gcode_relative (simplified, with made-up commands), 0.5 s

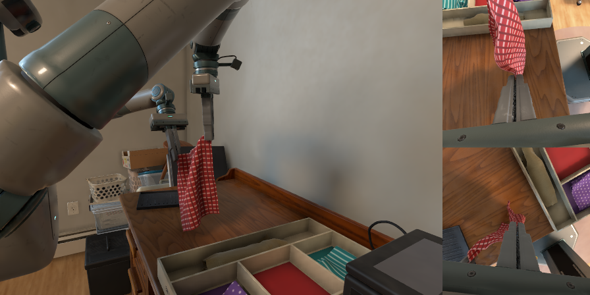R 510 49 322, 3 -5 -100, -68 -74 2, 2. L 482 224 226, -1 -57 -82, -100 0 1, 2. Base. Camera 158 -584 423, 52 84 -18, 85 -52 2

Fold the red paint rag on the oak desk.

T1 G91 G1 X-18.7 Y-13.7 Z-14.6 A0.4 B2.3 C-16.8 S0.3
T2 G91 G1 X-8.6 Y7.8 Z20.1 A12.3 B2.2 C-0.2 S0.0
